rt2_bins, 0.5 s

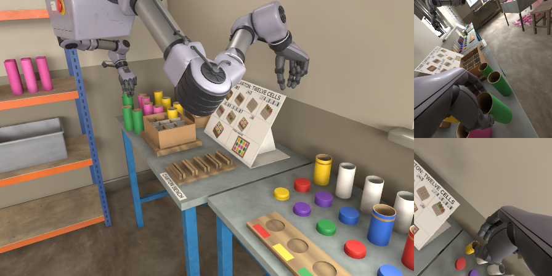R 438 -381 1133, 1 1 -100, 100 -1 1, 21, tips 15 29 124, 22 65 125, 5 65 125, -11 40 66, -27 37 60. L 302 560 944, 0 1 -100, 0 100 1, 44, tips 14 -17 124, 23 -76 125, 5 -75 125, -12 -42 57, -28 -39 52. Base. Camera -319 -987 1374, 54 74 -40, 80 -60 -4

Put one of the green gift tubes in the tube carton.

0 128 128 128 128 128 128 200 128 128 128 128 128 128 128 128 128 128 128 128 128 128 128 160 76 193 134 125 149 177 128 128 128 128 128 128 128 128 128 128 127 127 128 128 128 128 128 128
